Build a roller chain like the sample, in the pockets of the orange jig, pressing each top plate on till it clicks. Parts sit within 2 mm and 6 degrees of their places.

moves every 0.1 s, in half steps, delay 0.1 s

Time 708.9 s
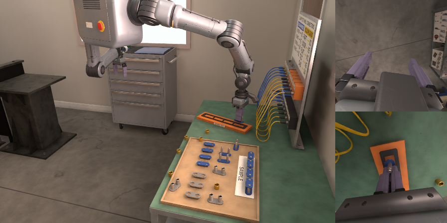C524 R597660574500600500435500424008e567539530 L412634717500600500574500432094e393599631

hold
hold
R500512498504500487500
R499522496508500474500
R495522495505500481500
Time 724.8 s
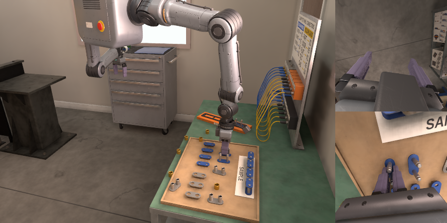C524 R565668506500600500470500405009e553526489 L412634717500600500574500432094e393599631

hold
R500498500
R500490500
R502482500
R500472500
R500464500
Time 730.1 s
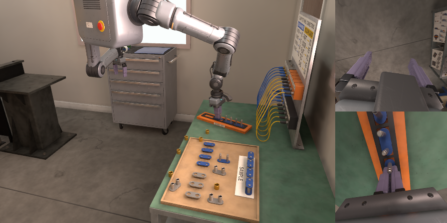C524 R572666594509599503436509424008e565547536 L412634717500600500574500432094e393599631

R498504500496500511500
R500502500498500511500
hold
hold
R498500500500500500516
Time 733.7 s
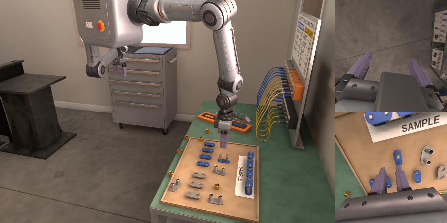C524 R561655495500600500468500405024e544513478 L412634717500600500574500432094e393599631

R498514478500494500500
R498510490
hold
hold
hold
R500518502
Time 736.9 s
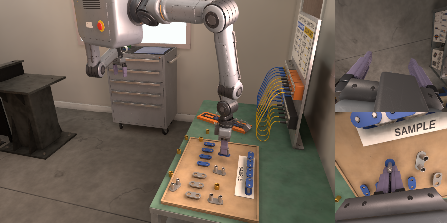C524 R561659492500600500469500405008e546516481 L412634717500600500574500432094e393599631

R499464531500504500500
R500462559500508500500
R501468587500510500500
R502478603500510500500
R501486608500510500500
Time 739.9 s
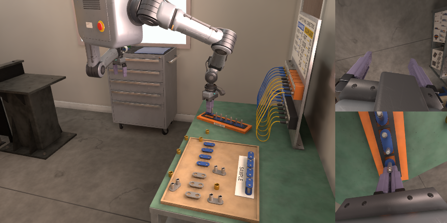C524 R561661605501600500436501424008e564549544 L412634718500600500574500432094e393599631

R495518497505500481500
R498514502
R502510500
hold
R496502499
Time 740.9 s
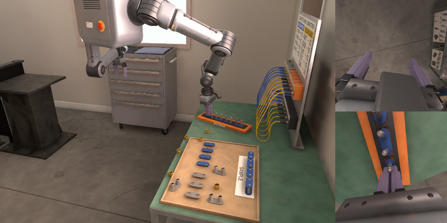C524 R560665605510599503436509424008e563551543 L412634717500600500574500432094e393599631

R498504500496500513500
R498504500496500511500
hold
R498502500500500502500
hold
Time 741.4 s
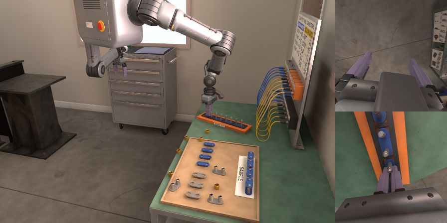C524 R560666605502600501435502424008e563551545 L412634717500600500574500432094e393599631

hold
R498502500500500500516
hold
hold
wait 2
R502500500
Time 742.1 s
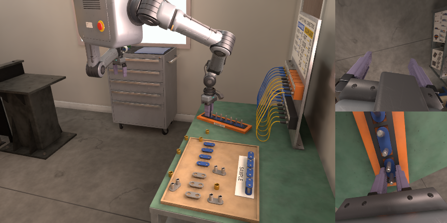C524 R560666605502600501435502424024e563551545 L412634717500600500574500432094e393599631

R502498500
R500488500
R500474500
R502462500
R501458496500500500504
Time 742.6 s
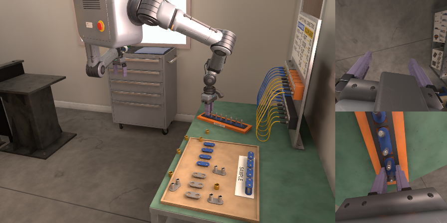C524 R560663605502600501435502424024e563550544 L412634717500600500574500432094e393599631

R498462476500498500500
R495468450
R496478421498496500500
R495486403498494500500
R493492394
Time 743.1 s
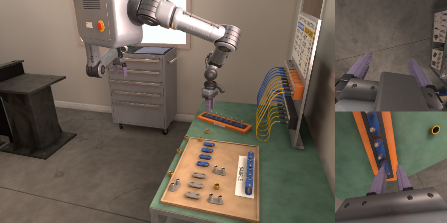C524 R560654594502600501437502423028e566544532 L412634717500600500574500432094e393599631

R493496394500496502500
R493500394500494502500e485462415
R493500394500494500500
R493500394500496500500
R493500392500496502500
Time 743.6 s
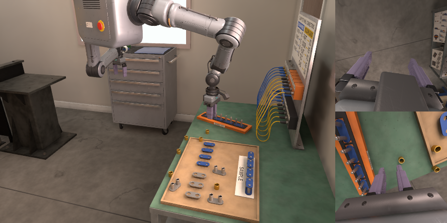C524 R558652565502600501441502419028e562534507 L412634718500600500574500432094e393599631

R493500394500496500500
R495500393500494500500
R493500394
R494500396500496500500
R493500394498494500500
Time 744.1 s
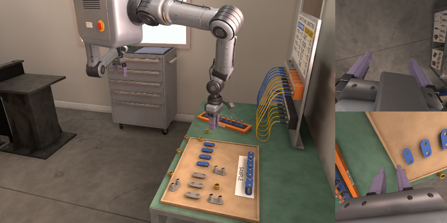C524 R556652535501600501444501417028e553523488 L412634717500600500574500432094e393599631

R495500393
R495500393500496500500
R493500394500494500500e470468469
R493502394500494500500
R494504397
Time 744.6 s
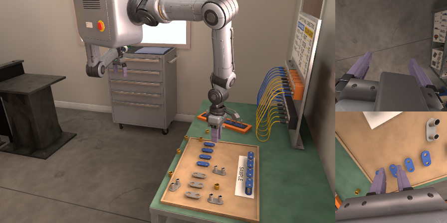C524 R554653502501600500449500414028e543511478 L412634717500600500574500432094e393599631

R494508396500496500500
R495512401500494500500
R496516418
R497522436500496500500
R497524460
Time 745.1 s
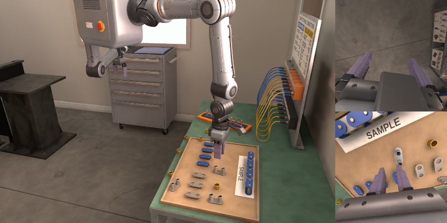C524 R552655477500600500452500412028e543510477 L412634717500600500574500432094e393599631

R498520480500498500500
R499512494500498500500
R500504498
hold
hold
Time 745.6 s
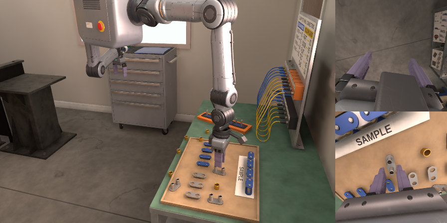C524 R552659472500600500454500411028e545514479 L412634717500600500574500432094e393599631

R500516502498502500500
R500532502
R501536504500502500500
R500532502
R500526500
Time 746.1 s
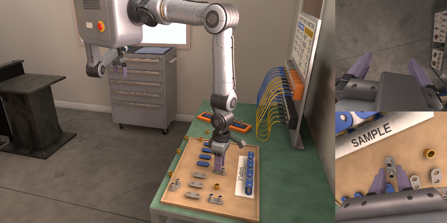C524 R552665472500600500453500412028e547520482 L412634718500600500574500432094e393599631

R500518500
R500508500
hold
R500500500
R500500500500500500472
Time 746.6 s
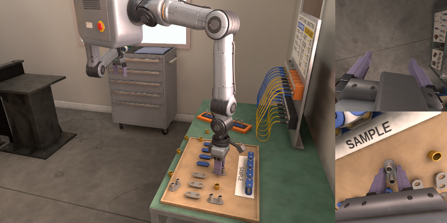C524 R552669472500600500453500412028e549524484 L412634717500600500574500432094e393599631

hold
hold
hold
hold
hold
R500496500
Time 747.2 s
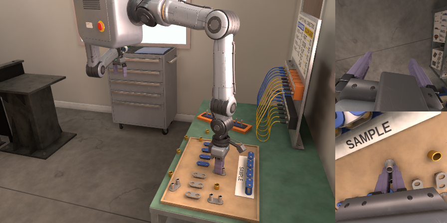C524 R552669472500600500453500412013e549524484 L412634717500600500574500432094e393599631

R500488500
R500478500
R500466500
R500466500
R500474500
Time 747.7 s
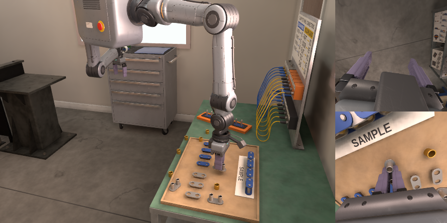C524 R552663472500600500453500412013e547519481 L412634717500600500574500432094e393599631

R500484500
hold
hold
hold
R504480509e498480498 Le500498500
R508462521500502500500
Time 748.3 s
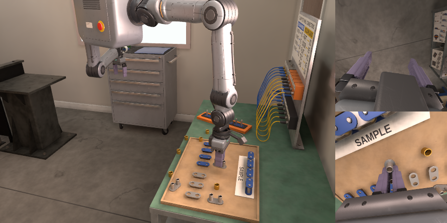C524 R552660472500600500453500412013e546515480 L412634717500600500574500432094e393599631

R518456544500504500500
R527462574502506500500
R533472592500506502500
R536484597500504502500
R536490597500504500500
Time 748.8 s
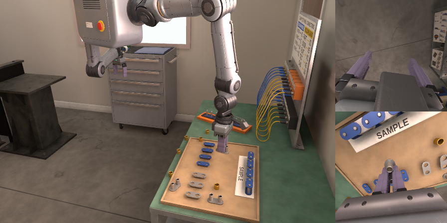C524 R558651487500600500450500414013e543507478 L412634717500600500574500432094e393599631

R534494598500506500500
R534498598500506500500
R536500597500504500500
R536500599500504500500
R536500599500506500500
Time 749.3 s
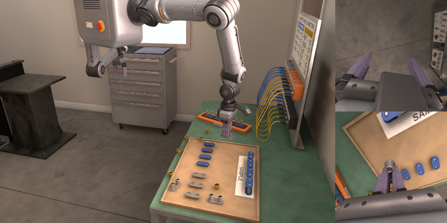C524 R569649517500600500445500416013e550517484 L412634717500600500574500432094e393599631

R536500599500506500500
R536500597500504500500
R536500597500504500500
R536500599500504500500
R536502599500506500500e533540569
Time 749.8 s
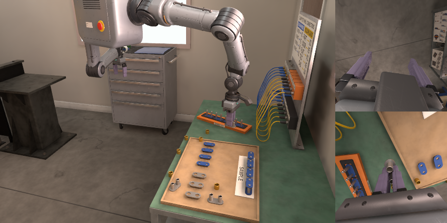C524 R578649542500600500442500419013e556527494 L412634717500600500574500432094e393599631

R536502597
R535502595500504498500
R532508590500506500500
R528510576500506500500
R523512563500504500500
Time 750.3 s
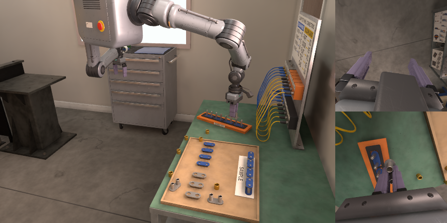C524 R587650569500600500438500422013e564538514 L412634717500600500574500432094e393599631

R515514540500504498500
R508514523
R504510509
hold
hold
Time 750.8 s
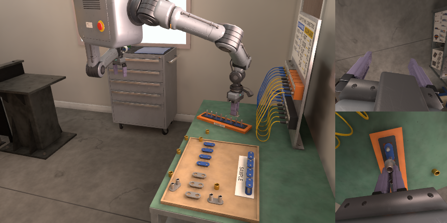C524 R591654579501600500436500423013e565542524 L412634717500600500574500432094e393599631

hold
R498510500495500505500
R498518500492500510500
R500518502491500508500
R502516500493500505500
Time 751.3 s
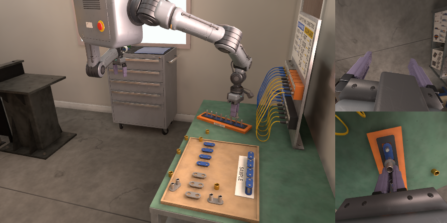C524 R591657579496600495436493424013e565545530 L412634718500600500574500432094e393599631

R500512500
R500506500498500500500
R500502498
R497502496
R497502496505500495500
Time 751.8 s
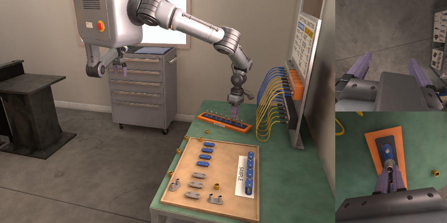C524 R591659579494600493436491424012e565546532 L412634717500600500574500432094e393599631

R500502498511500492500
R500502498509500492500
R500502500505500495500
hold
R500500502502500500500
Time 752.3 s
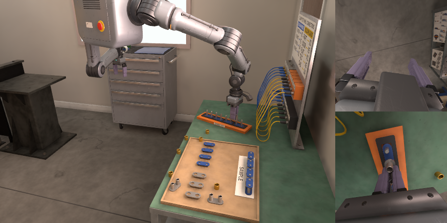C524 R591659579500600499436500423013e564545527 L412634717500600500574500432094e393599631

R500500500
hold
R500500500
R500510500
R500520500
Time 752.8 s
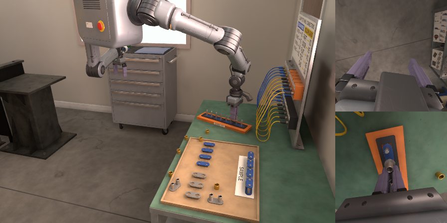C524 R591660579500600500436500423012e564545526 L412634717500600500574500432094e393599631

R500524500
R500522500
R500516500
R500512502500500500515
R500506500500500500514
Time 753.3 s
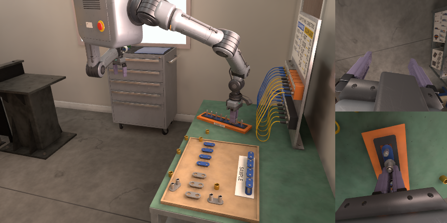C524 R591665579500600500436500423012e563549529 L412634717500600500574500432094e393599631

R500502500
hold
hold
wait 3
R500488500
R500474500
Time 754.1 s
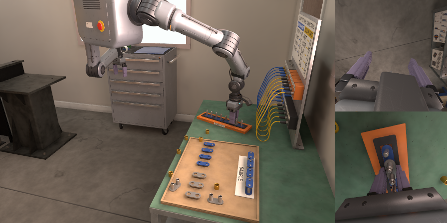C524 R591666579500600500436500423026e563549529 L412634717500600500574500432094e393599631

R502462500
R499456496500502500505
R488460480500508500500
R473470460500516502500e499470451
R456480437500524502500
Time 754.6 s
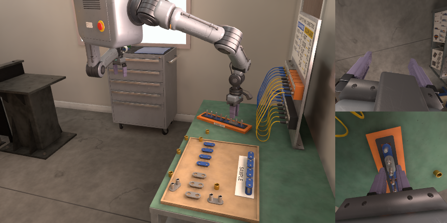C524 R590656577500600500434500425026e564544523 L412634718500600500574500432094e393599631

R447486420500526500505
R442492411498528500497
R442496413500528500500
R442498415500528500500
R442498413500528502507
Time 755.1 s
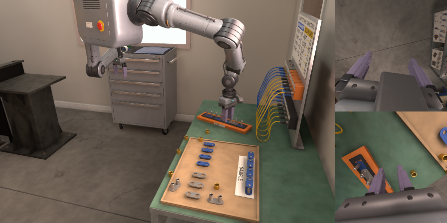C524 R575652556500600500417500444031e559534502 L412634717500600500574500432094e393599631

R442500413500528502500
R442500413500528500500
R442500413500528500500
R442500411500528500500
R444500412500528500500
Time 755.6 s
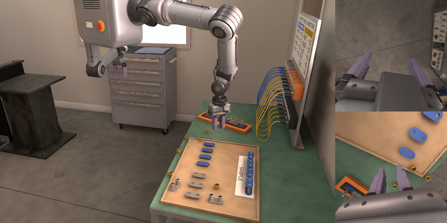C524 R559652531500600500405500469028e552522487 L412634717500600500574500432094e393599631

R442500413500528500500
R442500413502528500500
R442500413502528500500e480468479
R442500413500526502500e480474481
R442500413500528502500
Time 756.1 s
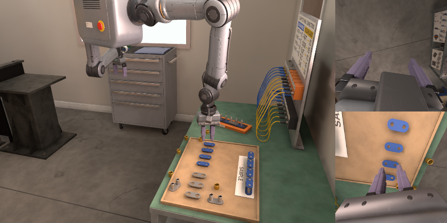C524 R543652507500600500400500496028e546511481 L412634717500600500574500432094e393599631

R442500411500528500500
R444500410500528500500
R442500413500528500500
R442500413500528500500
R442502413500528500500
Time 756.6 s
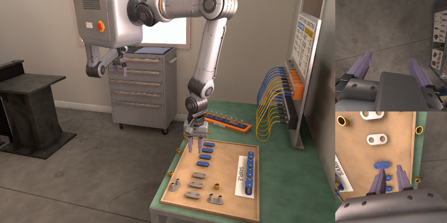C524 R525652480500600500403500526028e545509479 L412634717500600500574500432094e393599631

R442506413500528500500
R445510416500526500500
R447512420500528500500
R500500500500500500500
hold
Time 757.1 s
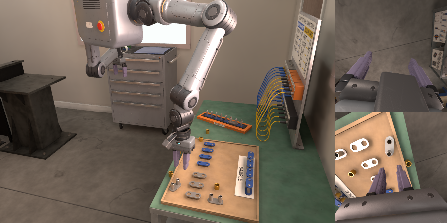C524 R511654459499600500413499549028e546521480 L412634717500600500574500432094e393599631

hold
hold
hold
R500502500 L498500502
R491506483500508500500 L490500510
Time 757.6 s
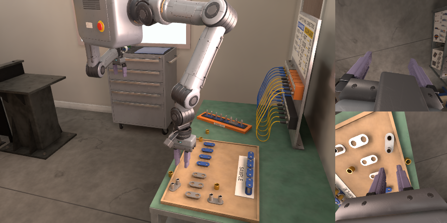C524 R514653463499600500410499543028e546517480 L412634717500600500574500432094e393599631

R478512465500516500500 L479500518
R470518455500522500500 L472500525
R469522453500526498500e487558498 L469500530
R475520462500522498500e485544495 L470498528
R481516475500516500500e484530493 L476500523
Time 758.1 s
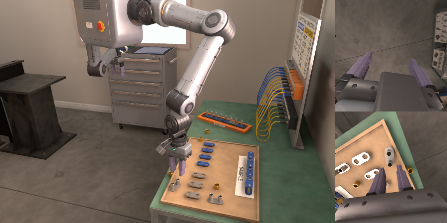C524 R508657454500600500418500557028e545528480 L406634723500600500574500432094e393599635

R496512491e494516499 L486500513
R500504498
hold
hold
R500514500
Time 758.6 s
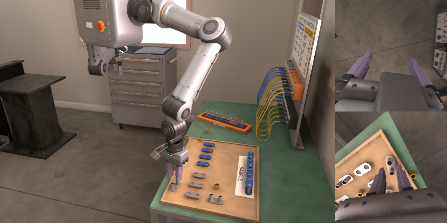C524 R506660451500600500422500563028e543532480 L403634726500600500574500432094e393598638

R502530502500502500500 L500500500
R501534504
R500532500
R500526500
R500516500
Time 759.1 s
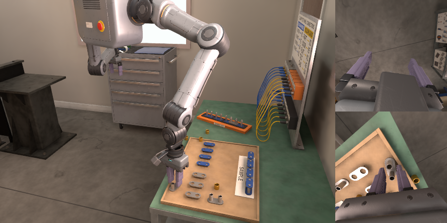C524 R506667451500600501423500564028e541538480 L403634726500600500574500432094e393598638

R500508500
hold
hold
R500498500500500500471
hold
hold
